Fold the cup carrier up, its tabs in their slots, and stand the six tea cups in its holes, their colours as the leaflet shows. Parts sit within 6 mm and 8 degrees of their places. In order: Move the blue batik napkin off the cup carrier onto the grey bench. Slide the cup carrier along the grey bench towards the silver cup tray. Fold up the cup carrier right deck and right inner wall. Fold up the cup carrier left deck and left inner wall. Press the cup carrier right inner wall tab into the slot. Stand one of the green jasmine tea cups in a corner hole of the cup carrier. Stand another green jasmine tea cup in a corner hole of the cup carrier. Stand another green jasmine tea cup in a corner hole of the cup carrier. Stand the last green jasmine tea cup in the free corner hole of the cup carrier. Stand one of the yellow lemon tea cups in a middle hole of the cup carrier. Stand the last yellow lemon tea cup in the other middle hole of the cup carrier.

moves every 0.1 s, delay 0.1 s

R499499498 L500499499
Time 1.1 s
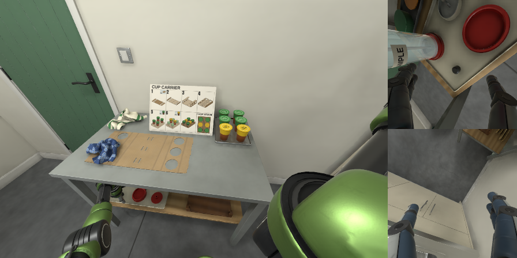C537 R693555335500600500458500591126t500425646i512574647m488574647e616524307 L376713363480588543537548420126t500575645i512426647m488426647e416632278 E475537

L504500490501496498500
L511500474502491496500
L518501457503485493500
L523500445503481491500
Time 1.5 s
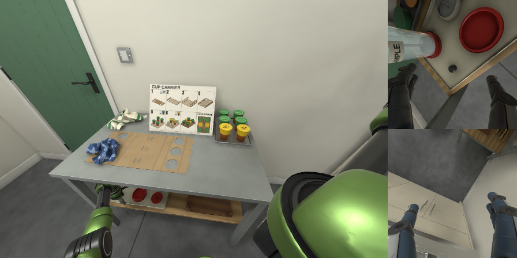C537 R693555335500600500458500591126t500425646i512574647m488574647e616524307 L380714356479588543545547425126t500575645i512426647m488426647e419641269 E475537

L526499440504479490500
L527498437504478489500
L525495440504477488500
L522492446504477488500
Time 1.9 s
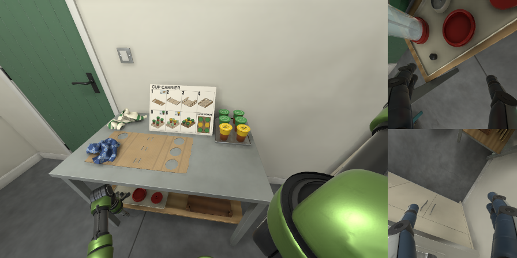C537 R693555335500600500458500591126t500425646i512574647m488574647e616524307 L388713336479589542568544441126t500575645i512426647m488426647e428654247 E475537

L519489455504476488500
L516489463504475488500
L513488469505475487500
L512487472505475487500
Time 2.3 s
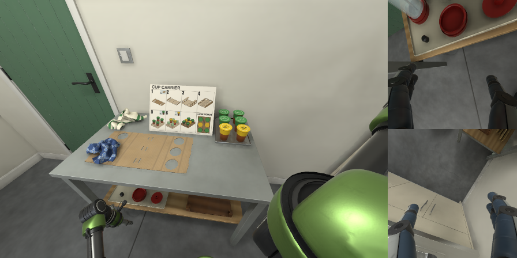C537 R693555335500600500458500591126t500425646i512574647m488574647e616524307 L394709322480589540588535467126t500575645i512426647m488426647e434659232 E475537

L511485473505474487500
L511484473504474488500
L511484473504475488500
L512484473505475488500
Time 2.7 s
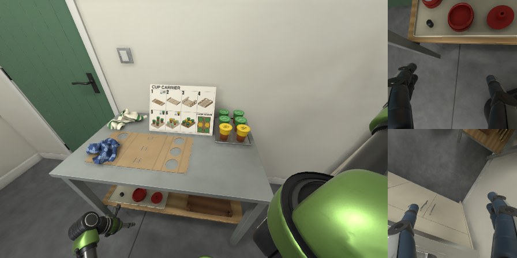C537 R693555335500600500458500591126t500425646i512574647m488574647e616524307 L398704313481590539598522497126t500575645i512426647m488426647e440660222 E475537

L511484475505476488500
L510486477504478489500
L507489483503484492500
L504494489
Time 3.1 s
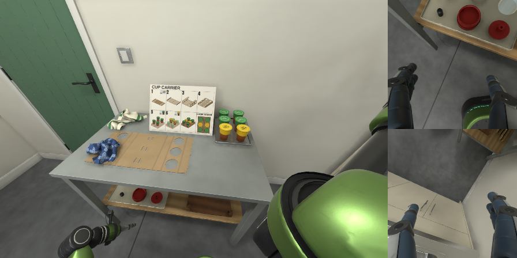C537 R693555335500600500458500591126t500425646i512574647m488574647e616524308 L402699306482591538597509524126t500575645i512426647m488426647e447660213 E475537

L502498496501496498500
L500500498
hold
hold
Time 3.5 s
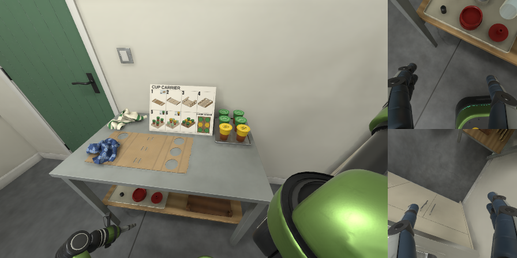C537 R693555335500600500458500591126t500425646i512574647m488574647e616524308 L402699305483591538596507527126t500575645i512426647m488426647e448660212 E475537

hold
hold
hold
L499499499
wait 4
R499497498e500498500 L500498499
R499494498e500495500 L500495499
R499490498e500491500 L500491499e500491500
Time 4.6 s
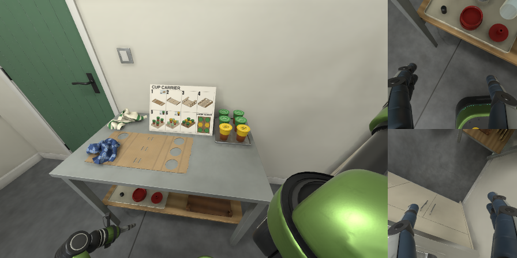C537 R693555335500600500458500591126t500425646i512574647m488574647e615524307 L402699304483591538596507527126t500575645i512426647m488426647e448660212 E475537

R499486499e500488500 L499487499e500487500
R499482499e501484500 L499483499e500483500
R499478499e501480501 L499479500e500479500
R499475498e501478501 L500475500e500476500
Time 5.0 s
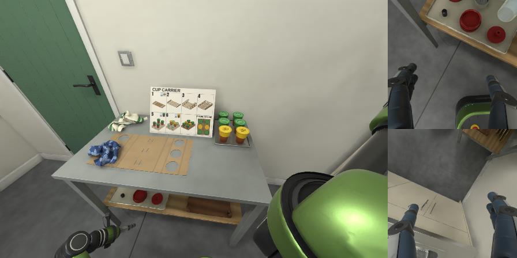C537 R693555336500600500458500591126t500425646i512574647m488574647e615524307 L402699304483591538596507527126t500575645i512426647m488426647e448660212 E475537

R499471498e503481502 L500471500e500474500
R499468498e506488503 L500468499e499474501
R499469498e506488503 L500469499e499474501
R499471498e504485502 L500471499e500474500
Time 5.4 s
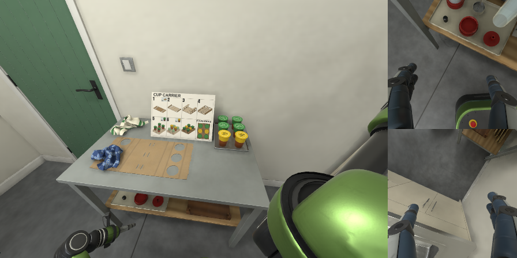C537 R693554336500600500458500591126t500425646i512574647m488574647e617527308 L402697304483591538596507527126t500575645i512426647m488426647e448660212 E475537

R499473498e502479501 L500473499e500474500
R499473498e501475500 L499474499e500474500
R499473498e500474500 L499474499e500474500
R499473498e500474500 L500474499e500474500
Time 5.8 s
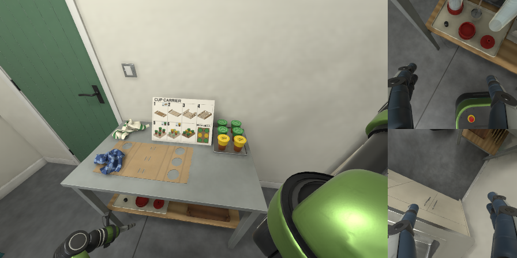C537 R693554335500600500458500591126t500425646i512574647m488574647e617529308 L402697304483591538596507527126t500575645i512426647m488426647e448662212 E475537

R499472498e501476501 L500473500e500474500
R499473499e500473500 L500474499e500473500
R499473499e500472500 L499473499e500473500
R499472498e500473500 L499472499e500473500
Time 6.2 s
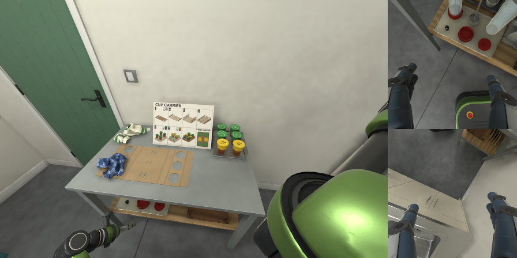C537 R693554336500600500458500591126t500425646i512574647m488574647e617528308 L402697304483591538596507527126t500575645i512426647m488426647e448660212 E475537

R499472498e500473500 L500473499e500473500
R499472498e501474500 L500472499e500473500
R499471498e501476501 L500471499e500473500
R499472498e500474500 L500472499e500473500
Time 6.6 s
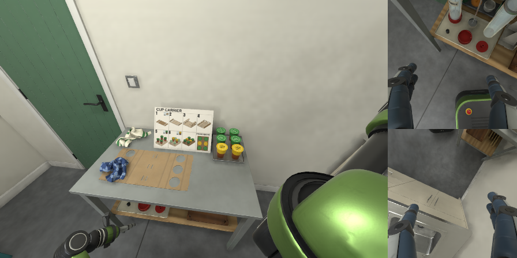C537 R693554336500600500458500591126t500425646i512574647m488574647e617528308 L402697304483591538596507527126t500575645i512426647m488426647e448660212 E475537

R499471498e501476500 L500471499e500473500
R499472498e500472500 L499473499e500473500
R499471498e500474500 L499472499e500473500
R499472498e499471499 L499473499e500473500
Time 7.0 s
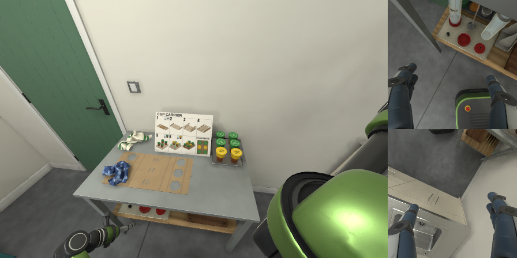C537 R693554335500600500458500591126t500425646i512574647m488574647e617529308 L402697304483591538596507527126t500575645i512426647m488426647e448662212 E475537

R498472498e500473500 L500472499e500473500
R498473498e500473500 L500473499e500473500
R499472498e501475500 L500473499e500474500
R499472498e501475500 L500472499e500473500
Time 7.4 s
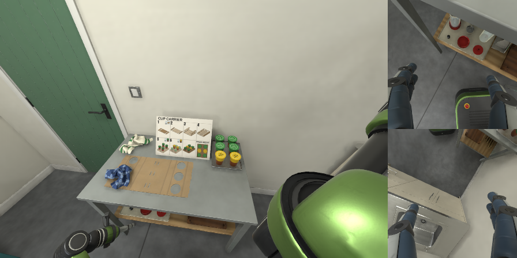C537 R693554336500600500458500591126t500425646i512574647m488574647e617528308 L402697304483591538596507527126t500575645i512426647m488426647e448660212 E475537

R499471498e501475500 L500472499e500473500
R499472498e500474500 L499472499e500473500
R499472498e500472500 L499473499e500473500
R499472498e500473500 L499472499e500473500
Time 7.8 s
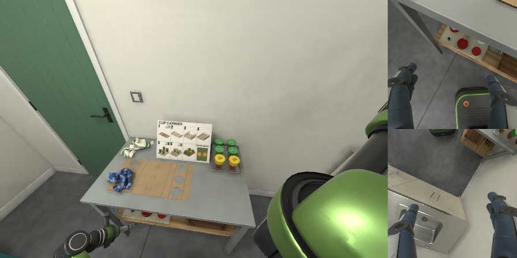C537 R693554336500600500458500591126t500425646i512574647m488574647e617529308 L402697304483591538596507527126t500575645i512426647m488426647e448662212 E475537

R498471498e501474500 L500471499e500473500
R498472497e500473500 L500473499e500473500
R499473497e500473500 L500474499e500474500
R499473497e500474500 L499474499e500474500
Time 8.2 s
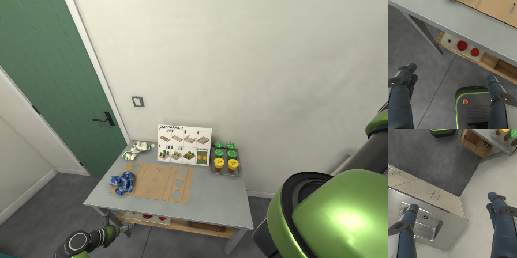C537 R693554336500600500458500591126t500425646i512574647m488574647e617529308 L402697304483591538596507527126t500575645i512426647m488426647e448662212 E475537

R499472498e501475500 L499473499e500474500
R498472498e500474500 L499472499e500473500
R498473498e500473500 L500473499e500473500
R498474498e498470499 L500474499e500474500
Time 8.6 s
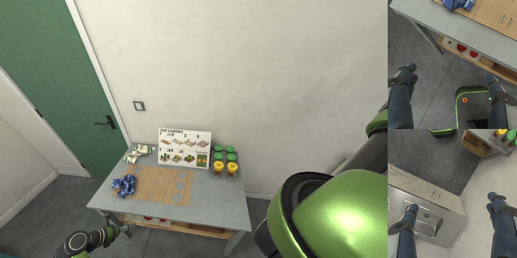C537 R693554336500600500458500591126t500425646i512574647m488574647e617527308 L402697304483591538596507527126t500575645i512426647m488426647e448660212 E475537

R499477498e497466498 L500477499e500474499
R499480497e496464497 L499481499e501476499
R499485497e497473498 L499485498e501481499
R498489497e499485499 L499490498e500488499
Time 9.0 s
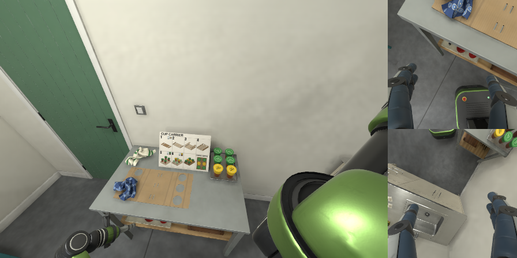C537 R693556335500600500458500591126t500425646i512574647m488574647e615524307 L402699304483591538596507527126t500575645i512426647m488426647e448660212 E475537

R499493498e500495500 L500494499e500494500
Re500500500
L500498499
hold
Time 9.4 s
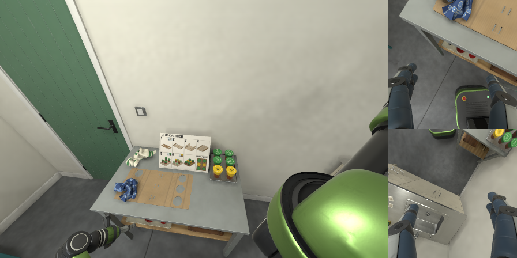C537 R693556336500600500458500591126t500425646i512574647m488574647e615524307 L402699304483591538596507527126t500575645i512426647m488426647e448660211 E475537

hold
R498498497
hold
B500501500
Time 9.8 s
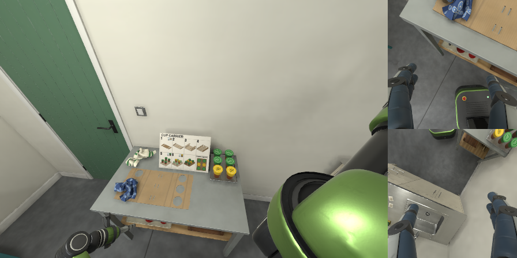C537 R693556335500600500458500591126t500425646i512574647m488574647e615524307 L402699304483591538596507527126t500575645i512426647m488426647e448660211 E475537

B503505498
B507513495
B513522492
B518530489
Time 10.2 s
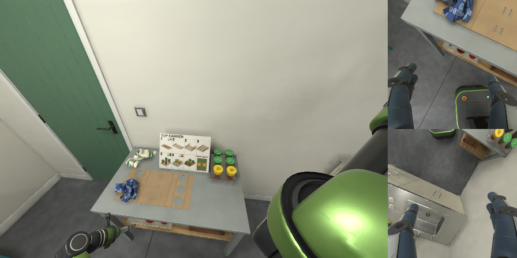C537 R692556336499600500458500591126t500425646i512574647m488574647e612523307 L401698304482591538596507527126t500575645i512426647m488426647e445660212 E475537

B522537487
B525544484
B529550482
B532554480
